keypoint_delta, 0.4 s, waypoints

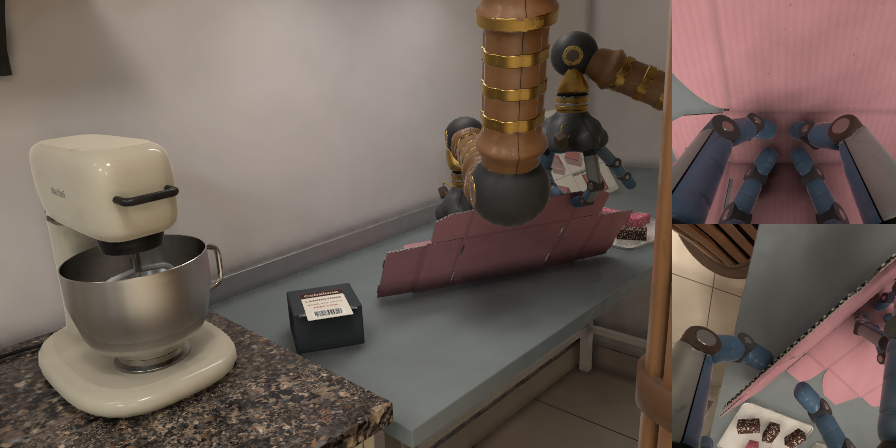R 431 322 1151, -1 100 3, -28 -3 96, 39, tips 0 -29 162, 144 0 160, 0 30 163, -146 0 157. L 250 470 1235, 0 100 0, 48 0 88, 28, tips 0 23 179, 25 0 179, 0 -25 179, -25 0 179. Base. Camera 1351, -2 27 96, 100 8 0

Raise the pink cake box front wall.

R500502498499500504501500496t500501499i503500497m500499499 L498508498502500504498500496t500500500i498501500m502497502r500501500 B500500500
